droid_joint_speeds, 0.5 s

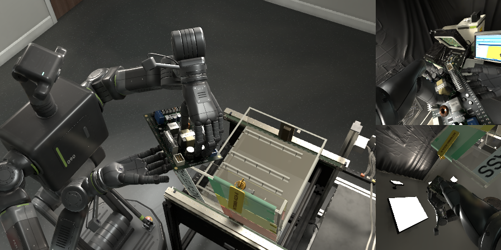R joints 67 30 -33 126 -150 40 44, 442 -51 1503, 32 35 88, 59 65 -47, 28, tips 55 104 74, 26 141 100, 5 153 102, -18 145 98, -40 123 85. L joints 116 12 -43 54 80 -98 21, 505 38 1487, -1 -30 -95, -85 51 -15, 65, tips 15 -7 125, 21 -83 125, 4 -91 125, -12 -81 122, -28 -83 109. Torso joints 371. Camera 804 -393 2221, -36 50 -79, 85 53 -4

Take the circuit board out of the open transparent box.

[0.00, 0.00, 0.00, -0.01, 0.00, 0.00, 0.00, 0.69, 0.000, 0.000, 0.000, 0.000, 0.000, 0.000, 0.000, 0.000, 0.000, 0.000, 0.000, 0.000, 0.000, 0.000, 0.000, 0.31, -0.41, -0.37, -0.23, -0.10, -0.08, 0.16, 0.47, 0.000, 0.000, 0.000, 0.000, 0.000, 0.000, 0.000, 0.000, 0.000, 0.000, 0.000, 0.000, 0.000, 0.000, 0.000, 0.000]
